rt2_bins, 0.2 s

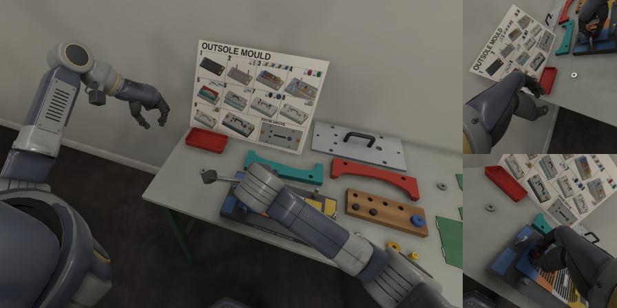R 431 84 54, 0 0 -100, 99 13 0, 8, tips 15 34 125, 24 57 126, 7 57 125, -10 43 56, -22 41 51. L 486 401 163, 0 0 -100, -71 71 0, 24, tips 15 -27 125, 23 -66 125, 7 -66 125, -10 -40 66, -21 -39 59. Base. Camera 106 28 607, 60 22 -77, 34 -94 0

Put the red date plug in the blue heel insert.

0 128 129 128 128 128 128 255 128 128 128 128 128 128 128 128 128 128 128 128 128 128 128 128 128 128 128 128 128 192 128 128 128 128 128 128 128 128 128 128 128 128 128 128 128 128 128 128
